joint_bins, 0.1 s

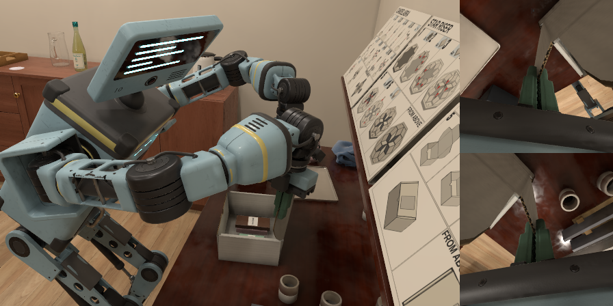R joints 141 26 -91 73 106 -104 -14, 586 -165 192, -10 -1 -99, 89 -45 -8, 2. L joints 153 22 -108 80 -59 91 4, 555 119 192, -10 -1 -100, -76 -64 8, 2. Torso joints 279. Base. Camera 609 -873 669, -18 88 -43, 98 22 4

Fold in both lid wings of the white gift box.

131 129 125 131 131 130 140 0 129 128 127 129 129 127 139 3 128 128 128 128
